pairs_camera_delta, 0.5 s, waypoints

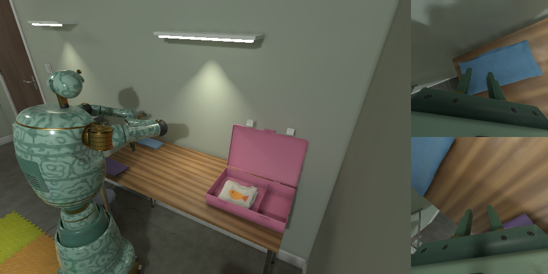R -501 74 1547, -10 76 64, 46 61 -65, 34. L -485 -34 1759, 24 62 75, 46 61 -65, 34. Base. Camera 877, 1 -88 -47

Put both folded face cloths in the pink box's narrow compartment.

R: position x=-71 y=+34 z=-45 rotation rx=-6.2 ry=-13.9 rz=-13.0 grip=+3 | L: position x=+17 y=+17 z=-11 rotation rx=-6.3 ry=-15.0 rz=-12.1 grip=+3 | base forward=+0 left=+0 turn_left=+0.0
